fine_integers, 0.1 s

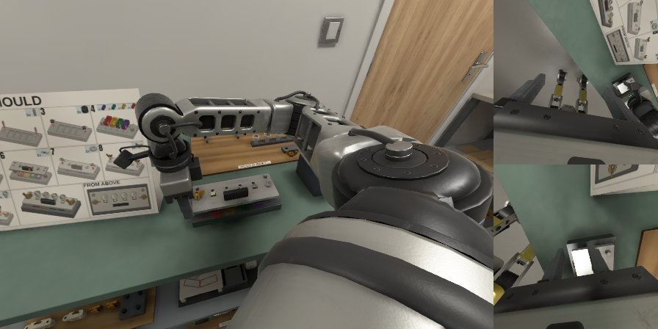R 359 -206 67, -1 0 -100, 81 -59 0, 43. L 434 41 305, 0 0 -100, 0 -100 0, 110. Base. Head -53 40. Camera 91 -68 407, 46 -62 -64, -80 -60 0
35859,-20604,6715,28005,14219,-128,4277,43438,4128,30472,31409,28,23,11000,0,0,0,-9320,6939

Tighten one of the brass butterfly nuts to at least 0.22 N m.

36769,-22284,6725,27634,14964,-43,4340,43449,4115,30459,31409,26,16,11000,-17,0,-3,-9316,6937
